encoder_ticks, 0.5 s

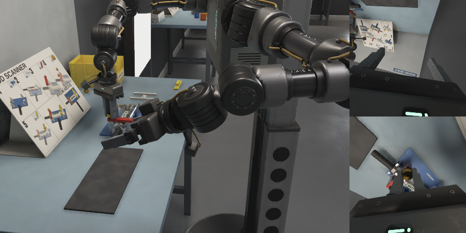R joints 91 -4 -111 82 -69 4 -51, 500 6 78, -1 0 -100, 73 -68 0, 23. L joints 101 116 -104 119 -31 20 72, 395 530 272, 77 -44 -46, 50 87 0, 110. Torso joints 813. Base. Camera 312 1264 647, -3 -91 -42, -100 4 -1
3085,2007,782,2986,1262,2096,1472,23,3198,3367,867,3399,1696,2281,2863,110,813,0,0,2048

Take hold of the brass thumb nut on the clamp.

3072,2012,799,2983,1249,2079,2228,0,3192,3366,863,3397,1705,2281,2861,110,815,0,0,2048
